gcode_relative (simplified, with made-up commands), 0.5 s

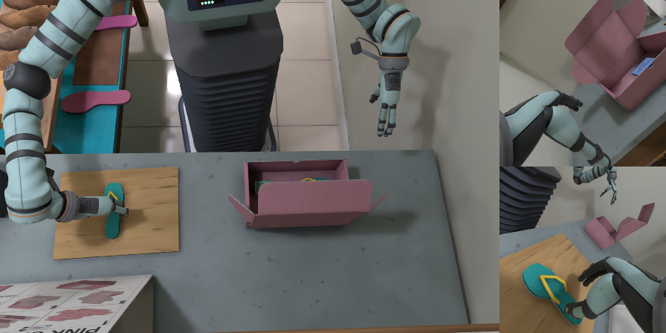R 503 -363 63, 0 0 -100, 12 99 0, 41, tips 12 12 105, 17 66 106, 4 66 105. L 421 299 160, 20 -2 -98, -97 14 -21, 81, tips 13 11 103, 18 -89 104, 4 -90 105. Base. Camera 771 -115 981, -32 10 -94, 20 98 4

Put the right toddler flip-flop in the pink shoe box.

T1 G91 G1 X-4.7 Y0.4 Z-41.4 A-0.1 B-0.2 C1.4 S47.4
T1 M100 (thumb) -0.1 -2.1 0.2
T1 M100 (index) -0.1 4.2 -0.2
T1 M100 (middle) 0.0 2.3 0.0
T2 G91 G1 X-0.2 Y0.3 Z0.0
